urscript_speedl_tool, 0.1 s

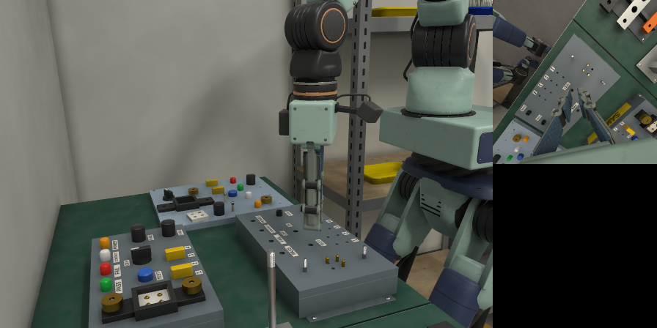R 96 258 598, 0 100 -1, -28 -1 -96, 16. Base. Camera 348, -1 28 96, 100 3 0

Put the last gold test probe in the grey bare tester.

speedl(in_tool([-0.118, -0.205, -0.020, 0.08, 0.00, 0.37]), a=5)
rq_move(225)
set_base([0.000, 0.000, 0.00])
